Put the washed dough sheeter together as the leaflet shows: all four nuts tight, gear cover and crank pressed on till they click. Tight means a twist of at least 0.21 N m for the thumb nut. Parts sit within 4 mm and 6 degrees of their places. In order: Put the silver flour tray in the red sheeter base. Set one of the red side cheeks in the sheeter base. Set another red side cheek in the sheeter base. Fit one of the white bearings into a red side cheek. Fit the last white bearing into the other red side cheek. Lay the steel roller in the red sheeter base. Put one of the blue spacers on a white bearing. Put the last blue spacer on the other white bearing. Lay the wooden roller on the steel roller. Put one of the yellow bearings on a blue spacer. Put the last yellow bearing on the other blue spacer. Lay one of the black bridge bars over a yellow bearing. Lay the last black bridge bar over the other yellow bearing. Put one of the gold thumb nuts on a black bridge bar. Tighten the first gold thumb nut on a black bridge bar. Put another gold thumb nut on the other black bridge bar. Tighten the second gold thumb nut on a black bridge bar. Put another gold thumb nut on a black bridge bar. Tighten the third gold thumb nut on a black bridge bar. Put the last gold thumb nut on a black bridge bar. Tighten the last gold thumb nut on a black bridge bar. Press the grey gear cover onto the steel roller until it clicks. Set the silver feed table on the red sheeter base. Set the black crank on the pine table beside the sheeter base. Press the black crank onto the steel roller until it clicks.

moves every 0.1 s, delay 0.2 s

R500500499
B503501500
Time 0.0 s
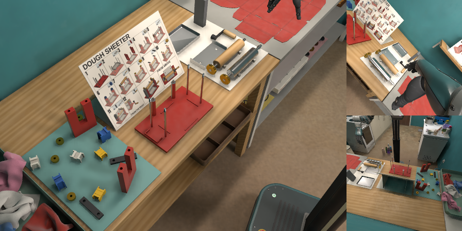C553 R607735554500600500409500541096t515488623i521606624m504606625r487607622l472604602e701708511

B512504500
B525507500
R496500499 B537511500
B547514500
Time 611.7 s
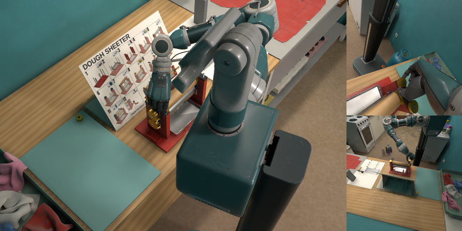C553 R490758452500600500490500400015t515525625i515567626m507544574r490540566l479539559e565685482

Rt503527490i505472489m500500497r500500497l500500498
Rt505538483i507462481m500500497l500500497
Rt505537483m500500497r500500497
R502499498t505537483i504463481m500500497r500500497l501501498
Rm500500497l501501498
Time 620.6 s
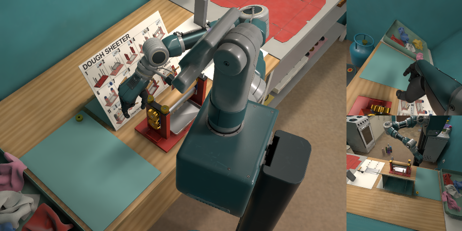C553 R464749441501600500419501442030t515516624i515577626m506543574r490541566l479539560e558694483

R464501485501519500500
R465504486500519500500
R467507490500519501500
R470509494501519501500
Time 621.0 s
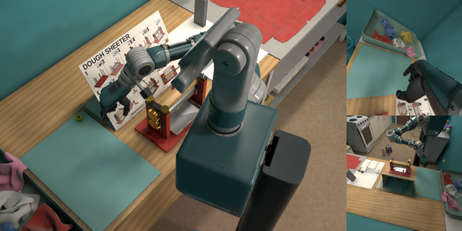C553 R448749435501600500406501465030t515516624i515577626m506543574r490541566l479539560e543707481

R475511498501519500500
R479512501500518500500
R481513505500518501500
R482514506501518501500
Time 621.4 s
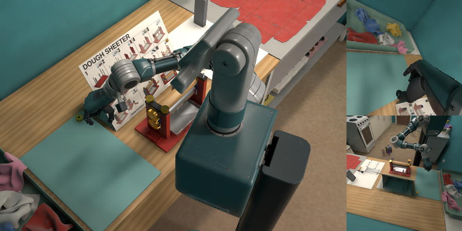C553 R436753433501600500400501491030t515516624i515577626m506543574r490541566l479539560e530718476

R483515507501519500500
R483516507501519500500
R484516507501519500500
R484515507501518500500e484510488
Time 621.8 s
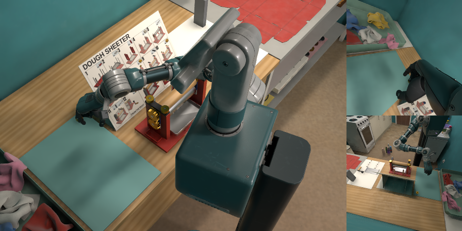C553 R428759435500600500401500516030t515516624i515577626m506543574r490541566l479539560e524724471

R484514508500518500500
R483514509500518501500
R483515508501519501500
R483515506501519500500
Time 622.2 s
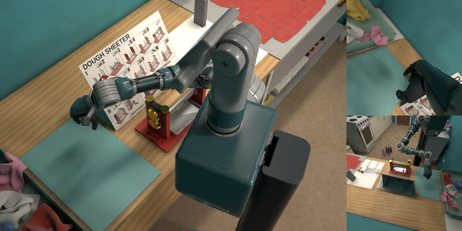C553 R422764438501600500408501538030t515516624i515577626m506543574r490541566l479539560e518729465

R483515506501519500500
R483515507500518500500
R482515508500518500500
R482514509501518500500
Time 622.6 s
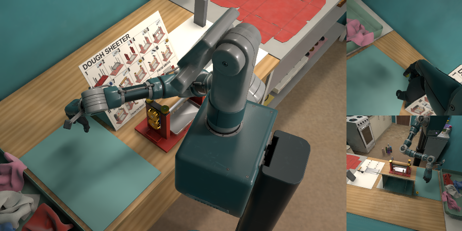C553 R414771442501600500421501561030t515516624i515577626m506543574r490541566l479539560e510733458

R483513509501519501500
R486513511501518501500
R489515515501516500500
R491516520501514500500
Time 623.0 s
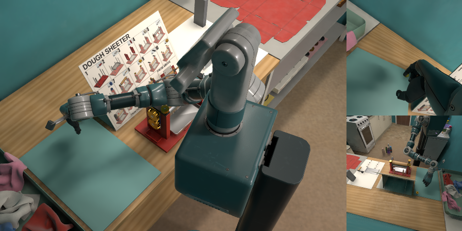C553 R406777446500600500441501581029t515516624i515577626m506543574r490541566l479539560e501736450

R493517527500510500500e489495498
R495518534500506501500e493493503
R499518538500504500500e497494506
R503516536500503500500e499495505
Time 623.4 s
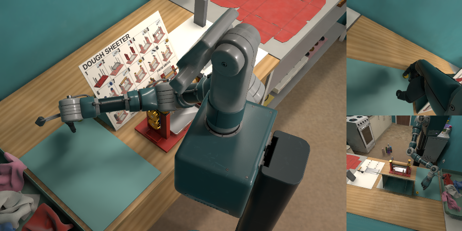C553 R401784454500600500458500591029t515516624i515577626m506543574r490541566l479539560e495735446

R504512529501502500500
R504509520501502501500
R502505509
hold
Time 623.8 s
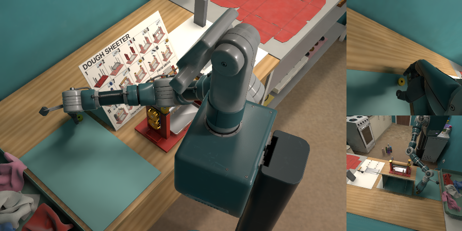C553 R401791469501600499463501593029t515516624i515577626m506543574r490541566l479539560e495733448

R500499499
hold
hold
R501501499
R502502499
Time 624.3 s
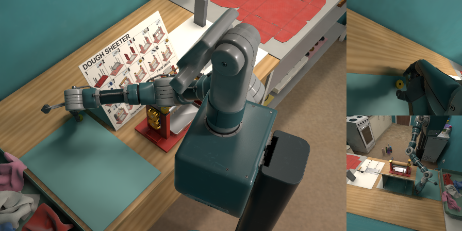C553 R401792472500600500464500593029t515516624i515577626m506543574r490541566l479539560e495733448

R502505500
R501508500
R502510500
R503510500
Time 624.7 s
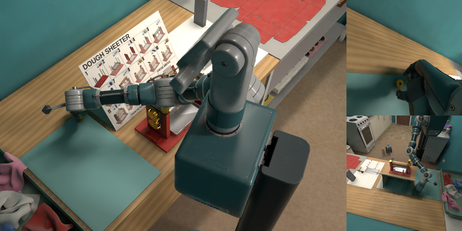C553 R402793472500600500464500593029t515516624i515577626m506543574r490541566l479539560e495733448

R503510501
R501509501
R501506500
R501502500500499501500
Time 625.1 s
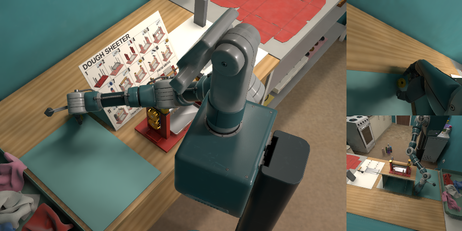C553 R403799473500600500464500593029t515516624i515577626m506543574r490541566l479539560e495734447

R501500499
hold
hold
hold
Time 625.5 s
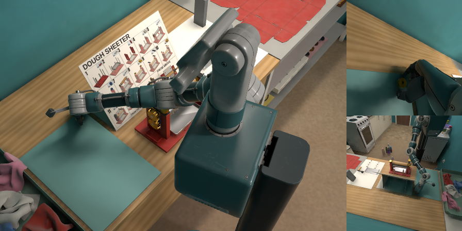C553 R403800473499600500463500593029t515516624i515577626m506543574r490541566l479539560e495734447

R501499499500501499500t500501500i500498500
R501498499t501506499i501494499m500500499r500500499l500500499
Rt500502500i500497500m500501500r500499500l499500500
Rt500504500i500495500m500501500l500500501
Rt500503500m500500501r500500501l500500501
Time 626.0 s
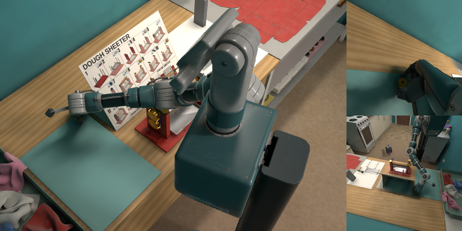C553 R403800473500600500464500593027t515518624i515575625m506543574r490541566l479539559e495734446

Rt500504500i500495500
Rt500504500i500495500
Rt500503500i500495500
Rt500503500i500495500
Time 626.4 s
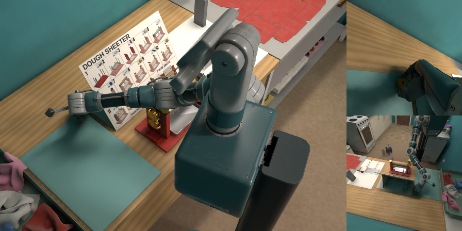C553 R403800473500600500464500593019t515522624i515570626m506544575r490540566l479539560e495734447

Rt500504500i500499500
Rt500502500i500496499m500500499l500500499
Rt501507498i501491497m500500498r500500498l500500498
Rt501512497i502486496m500500497r500500497l501500497
Rt501514497i502486496m500500497
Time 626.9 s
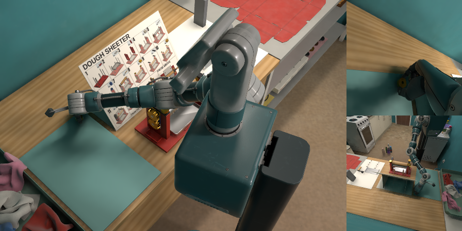C553 R403800473500600500464500593016t515525624i515567626m506544574r490540566l479539560e495734447

Rt501514497m500500497r500500497l501501497
Rm500500497r500500497
Rm500500497r500500497l500500498
Rm500500497r500500497l500500498
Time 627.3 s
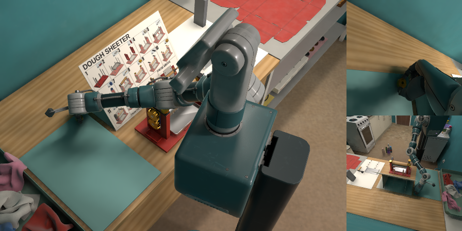C553 R403800473500600500464500593014t515525624i516564625m506544571r490540563l479539557e495734447

hold
Rm500500497r500501497l500501498
hold
R500495497m500500497l500501498
